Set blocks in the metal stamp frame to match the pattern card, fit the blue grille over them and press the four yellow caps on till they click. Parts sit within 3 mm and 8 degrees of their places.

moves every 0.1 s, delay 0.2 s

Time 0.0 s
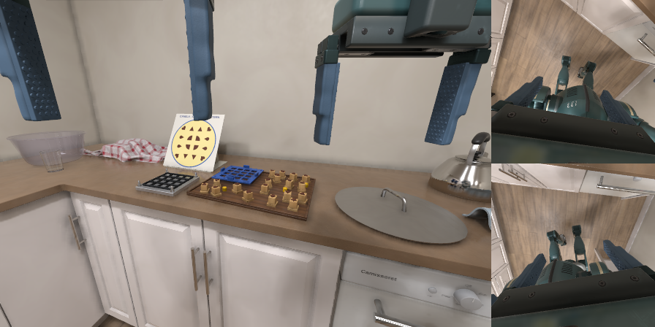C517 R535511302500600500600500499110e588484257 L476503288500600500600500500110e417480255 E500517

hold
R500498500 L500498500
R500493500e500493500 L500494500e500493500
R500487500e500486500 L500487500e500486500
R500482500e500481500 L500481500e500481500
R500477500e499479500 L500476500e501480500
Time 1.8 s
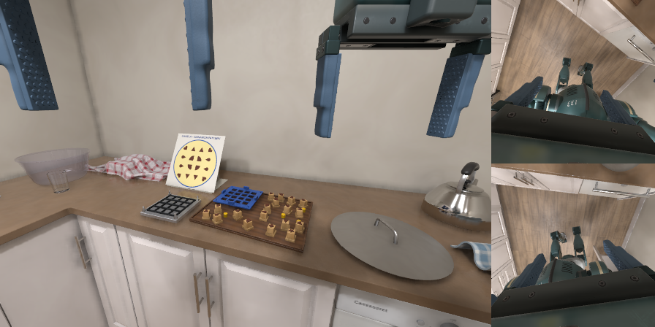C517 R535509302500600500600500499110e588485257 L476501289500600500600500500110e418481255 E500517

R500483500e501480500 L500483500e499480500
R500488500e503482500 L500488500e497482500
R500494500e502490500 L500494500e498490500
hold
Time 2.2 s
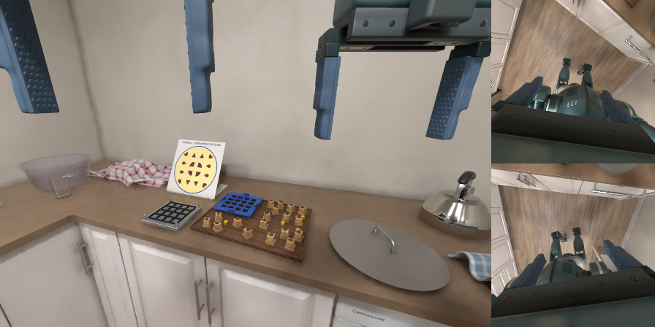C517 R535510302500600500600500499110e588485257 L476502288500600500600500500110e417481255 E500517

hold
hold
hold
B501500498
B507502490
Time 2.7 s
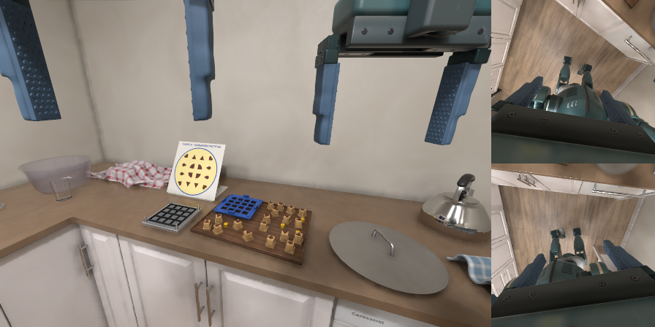C517 R535511302500600499600500499110e588484257 L476503289500600500600500500110e417480255 E500517

B517505477
B527507464
B536509452
B543511442
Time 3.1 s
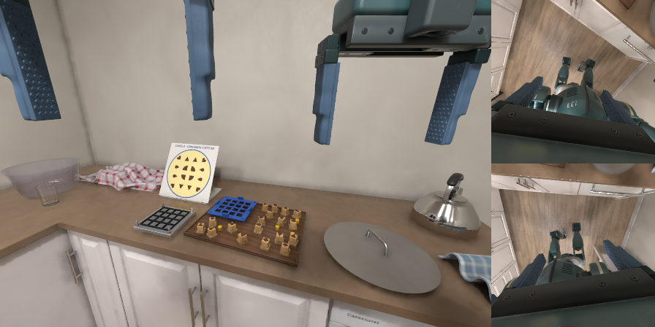C517 R535511302500600500600500499110e588484258 L476503288500600501600500500110e417480253 E500517

B549512434
B553512428
B555512425
B555512425
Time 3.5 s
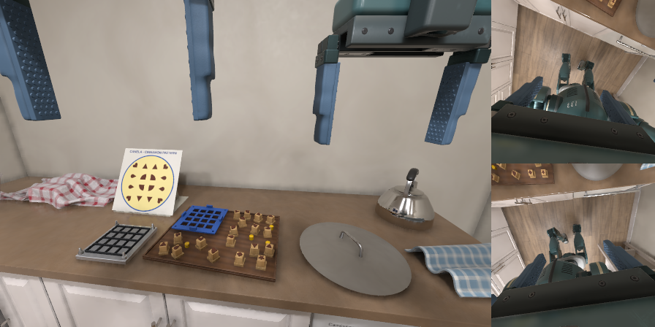C517 R535511302500600500600500499110e588484257 L476503289500600501600500500110e417480250 E500517

B553512428
B549511433
B543510440
B536509450
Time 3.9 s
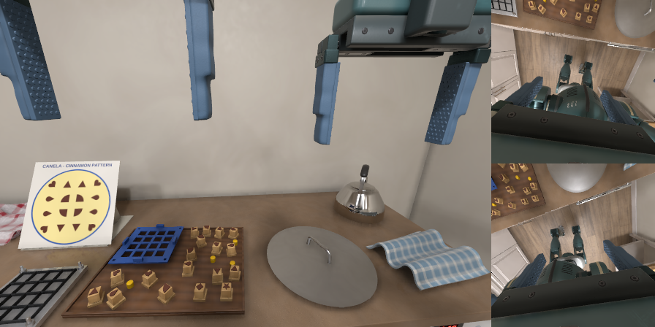C517 R535511302500600499600500499110e588484257 L476503289500600500600500500110e417480250 E500517

B528508461
B519505474
B509502487
hold
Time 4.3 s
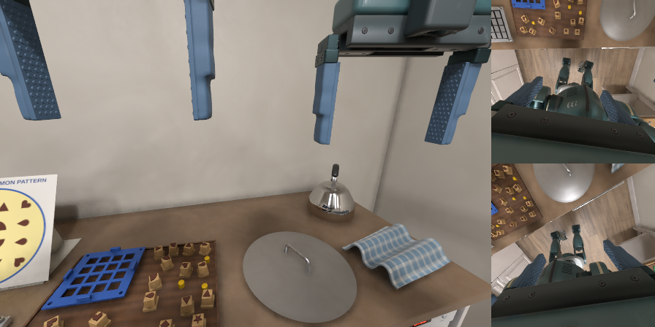C517 R535511302500600499600500499110e588484257 L476503289500600500600500500110e417480253 E500517

hold
hold
hold
hold
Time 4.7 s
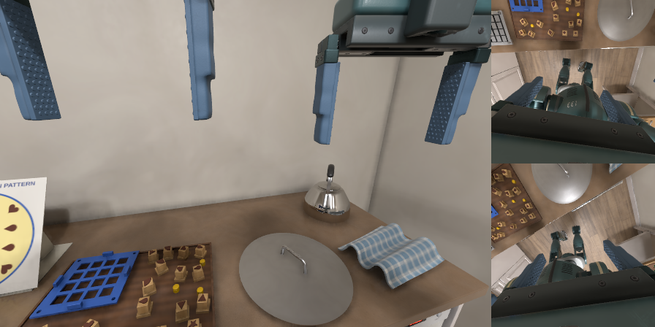C517 R535511302500600500600500499110e588484258 L476503288500600500600500500110e417480255 E500517

hold
hold
E504503
E524517
E555540
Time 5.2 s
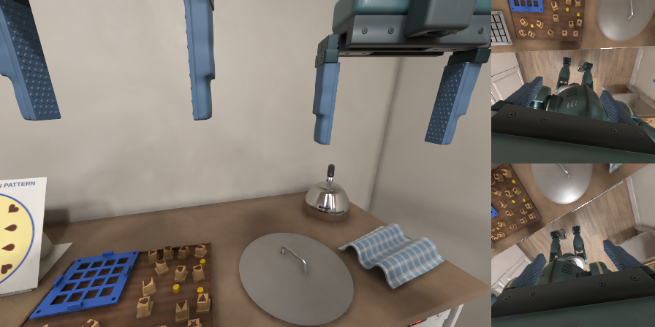C517 R535511302500600500600500499110e588484257 L476503289500600500600500500110e417480255 E500517

E587564
E607579
E610581
E593568
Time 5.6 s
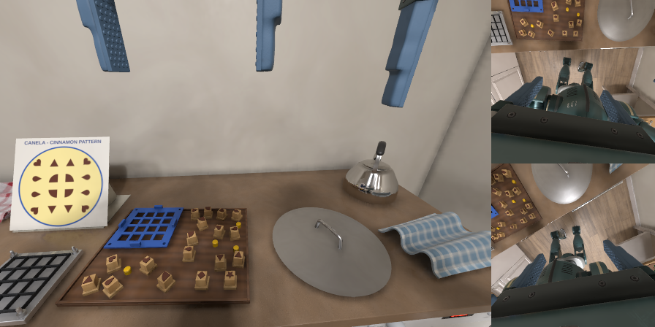C528 R552507291500600500597500474110e593480235 L492499293500600501597500475110e426476275 E514527

E560545
hold
hold
hold
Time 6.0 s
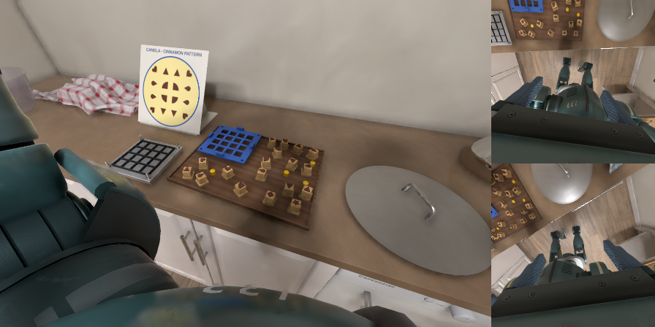C543 R571501269499600500581500441110e589474202 L516493293500600501581500442110e448470300 E535543

hold
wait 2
L500513506501501499500e498507513
L501527513502501499500e494512522
L501539521502501498500e489514524
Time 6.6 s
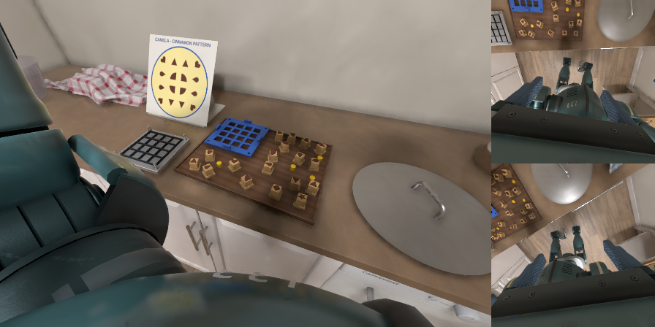C544 R572501268499600500579500439110e588474200 L517493293500600501580500440110e449470301 E537544

L501548524503502497500e486515523
L501553525503502497500e486517522
L502553526503502497500e490522526
L502552526503502497500e493526529
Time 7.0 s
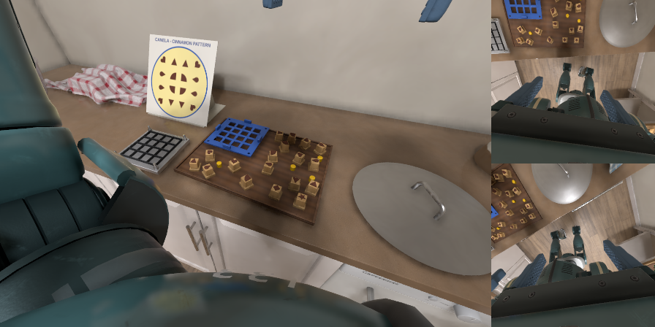C544 R572501268499600500579500439110e588474200 L518509301503600504579500438110e445476311 E537544

L502553526503502497500e493524525
L501553526504503497500e493521520
L501552526504503497500e493521518
L501552526503502497500e495521516
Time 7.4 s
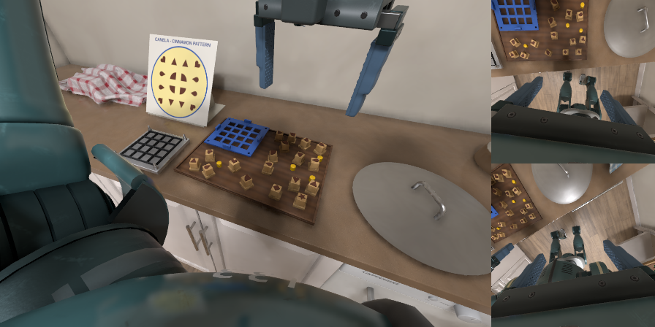C544 R572501268499600500579500439110e588474200 L519532312507599508577500436110e441486322 E537544

L501550526503502497500e496521515
L501541523e497517512
L501528520502501498500
L501514514
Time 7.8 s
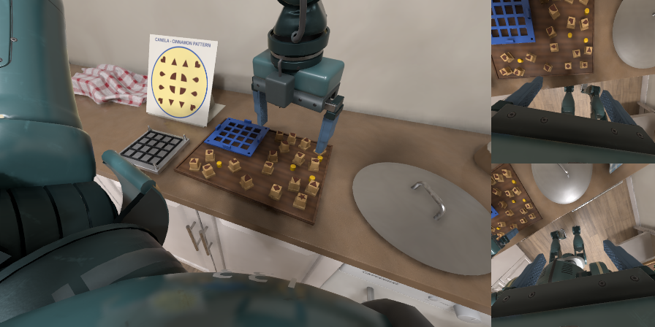C544 R572501268499600500579500439110e588474200 L519555324512598513574500433110e439495330 E537544

L500505508
L500501504
hold
hold
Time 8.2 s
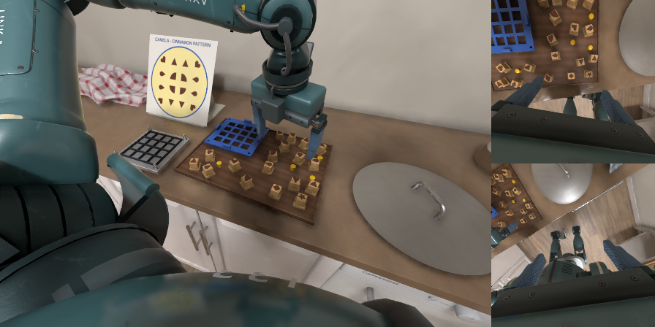C544 R572501268499600500579500439110e588474200 L520563330514598514573500432110e438499332 E537544

hold
L500508508499495501460
L500517518498489502460
L501527528496484503460
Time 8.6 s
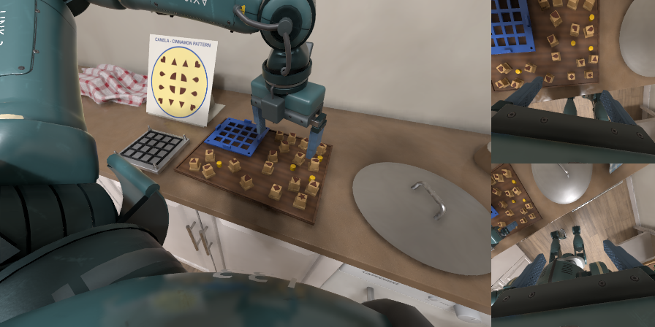C544 R572501268499600500579500439110e588474200 L520563331513598514574500433110e438499333 E537544

L501533535495480504460
L501536537494478504460e514523515
L501536537494478503460e513526515
L501536537494478502465e512530515
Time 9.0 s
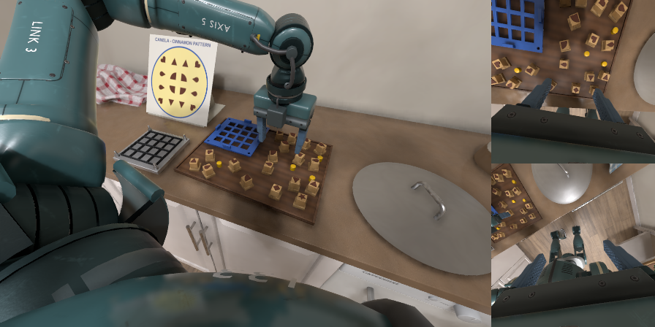C544 R572501268500600500579500439110e588474200 L520575344505599510589500454075e443503336 E537544

L501534536495479501500e512527512
L501529530496484501500
L501522522498491500500
L501513514499496500500
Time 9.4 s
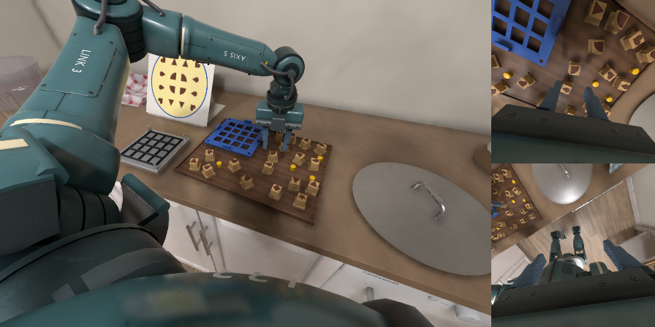C544 R572501268500600500579500439110e588474200 L521590359500600502599500484039e449515342 E537544

L500507508
hold
L501501500
hold
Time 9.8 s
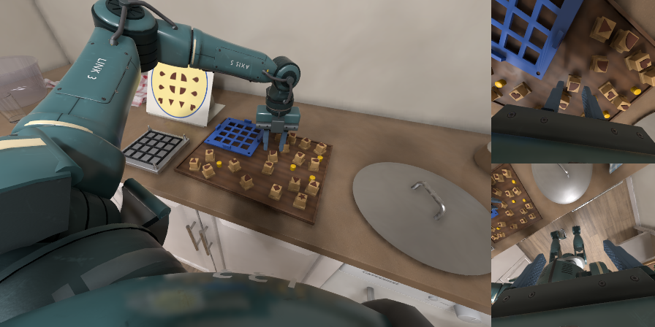C544 R572501268499600500579500439110e588474200 L521596364499600500600501490035e452519344 E537544

hold
hold
L501506498501499500500
L501512497
L501515497500499499500
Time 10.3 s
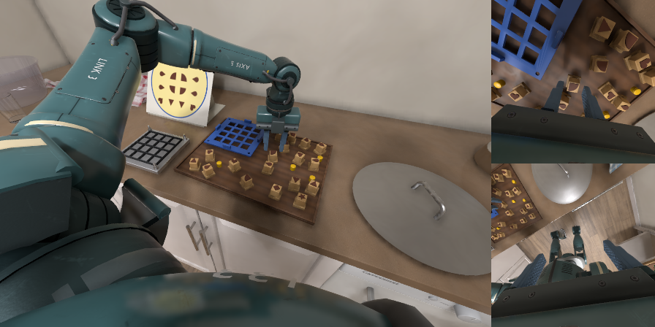C544 R572501268499600500579500439110e588474200 L522596364500600500599500490035e452520344 E537544

L501513499
L500508500
L500504500500500500477
hold
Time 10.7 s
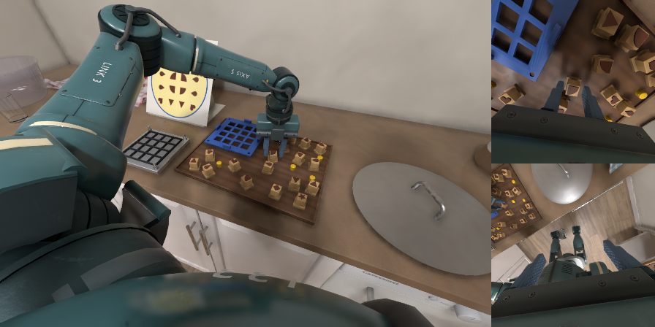C544 R572501268499600500579500439110e588474200 L522601363500600500600500492035e453522345 E537544

hold
hold
L500498500
L500486500
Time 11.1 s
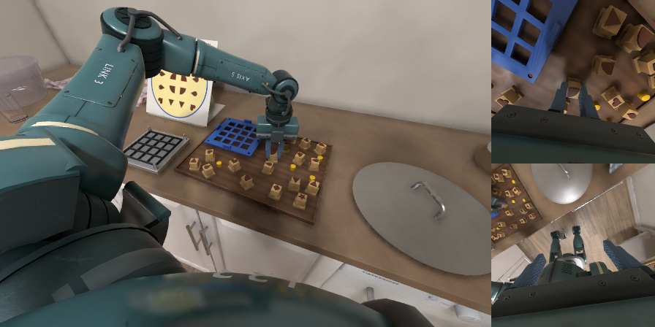C544 R572501268499600500579500439110e588474200 L522602363500600500600500492022e453522345 E537544

L498473501500499500500
L484466503500494500500
L468467505500487500500
L453479508499481500500
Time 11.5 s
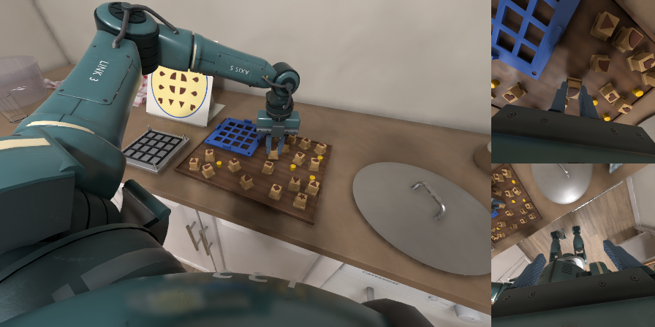C544 R572501268499600500579500439110e588474200 L522597364500600501600500492022e452520344 E537544

L444494510499478501500e450510490
L441501510500476501500e448517487
L441501510500476500500e450522484
L440500510500476500500
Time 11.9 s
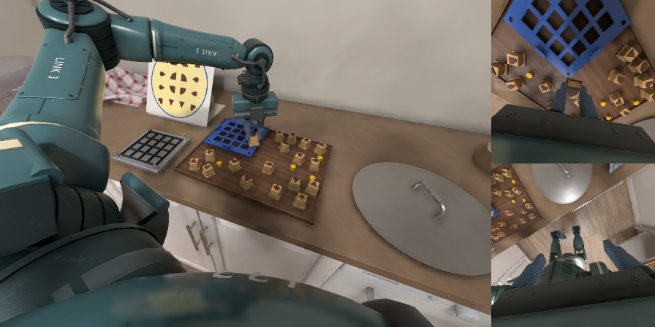C544 R572501268499600500579500439110e588474200 L503587367501600500598499518022e433520341 E537544

L440500511500476501500
L441501511500476501500
L441501511500476501500
L441500511500476500500
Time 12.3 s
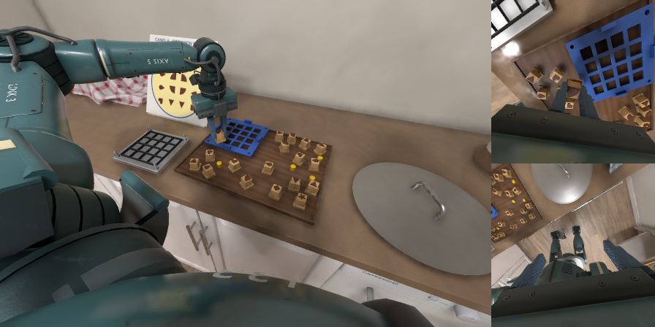C544 R572501268499600500579500439110e588474200 L477588372501600501586499552022e412529332 E537544

L441500511500476500500
L440500511500476501500
L442500511500477501500
L452502509500482501500
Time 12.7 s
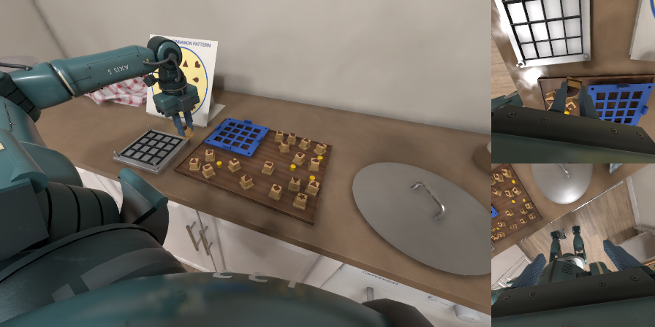C544 R572501268499600500579500439110e588474200 L451588376501600501561499579022e399538322 E537544

L464504506500488501500
L478504504500494501500
L489504503e500505498
L496504501
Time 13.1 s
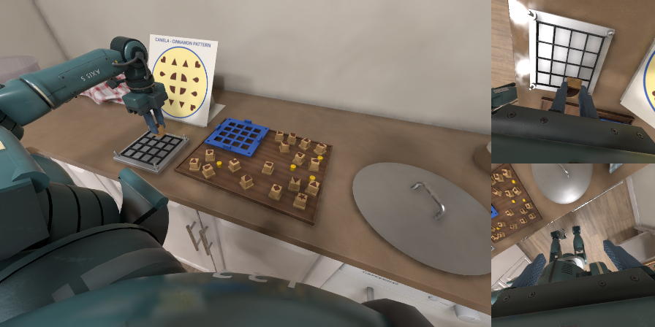C544 R572501268499600500579500439110e588474200 L430589380500600500538500593022e394544315 E537544

L499503501
L500502500
hold
hold
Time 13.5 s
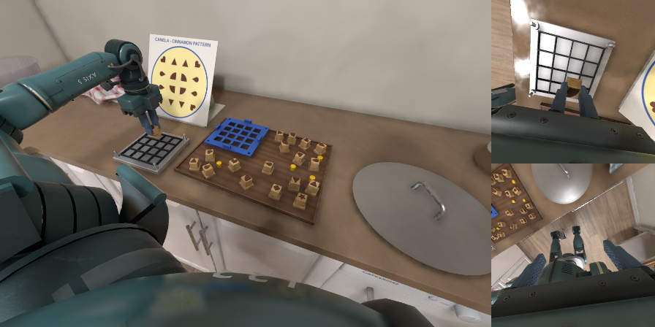C544 R572501268499600500579500439110e588474200 L427590381500600500536500593022e393545314 E537544

hold
L502508499
L504515497
L503518497501500499500
L501516499
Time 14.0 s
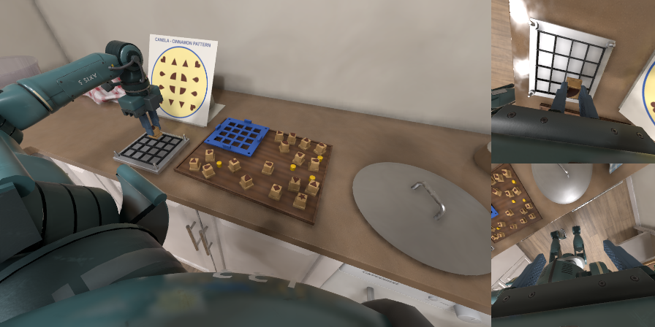C544 R572501268499600500579500439110e588474200 L427592381500600500536500593022e393545314 E537544

L500512500
L500509500
L501507500
L500505500
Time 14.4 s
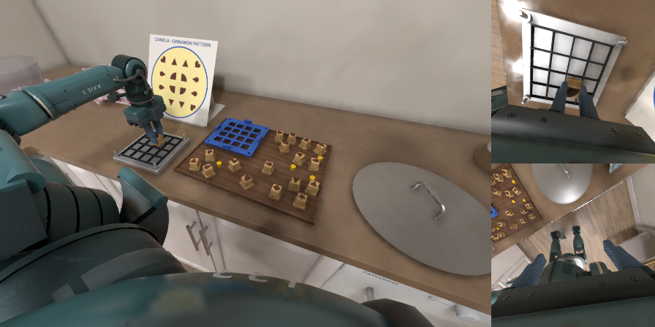C544 R572501268500600500579500439110e588474200 L428598380501600501536499593022e393546313 E537544

L500503500
hold
hold
L500501500499500500510
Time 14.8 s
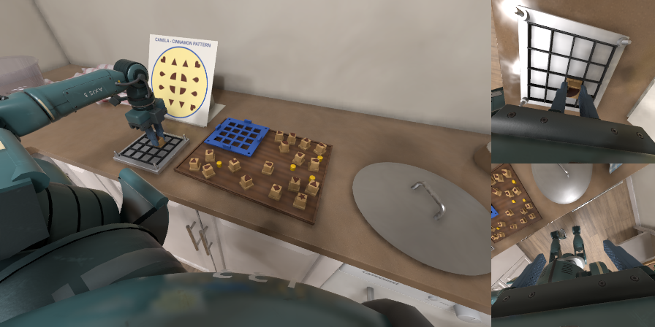C544 R572501268499600500579500439110e588474200 L428601380500600501536499593022e393546313 E537544

L500501500500500500504
L500499500
L501487500
L503476498500499500500
L517476488499495500500
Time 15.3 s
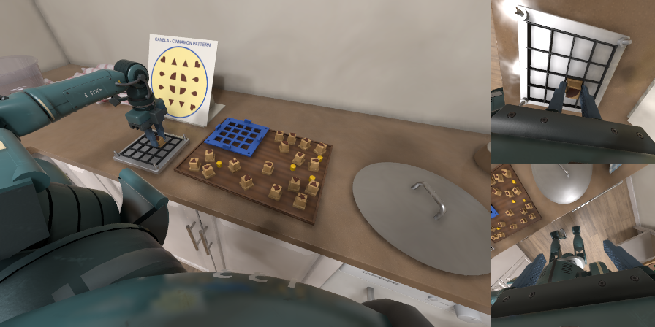C544 R572501268499600500579500439110e588474200 L428601380500600501536499593026e393546313 E537544

L532483477499491500510
L541493471500488500500
L544500468500487500500
L545504467499487499500
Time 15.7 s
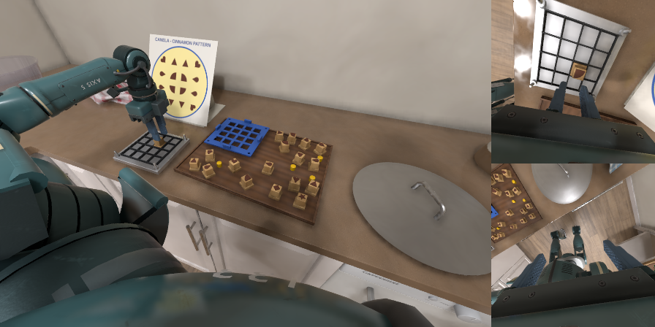C544 R572501268500600500579500439110e588474200 L435592375500600501529499596030e393545313 E537544

L544505468499488499500
L536507473499491499500
L527508480499494500500
L516508489
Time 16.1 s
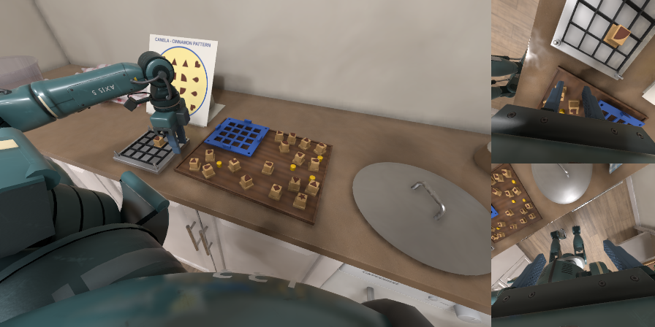C544 R572501268500600500579500439110e588474200 L454593361500600501511499599036e394543315 E537544

L507506495
L503503498500500499500
L501501499
L500501500
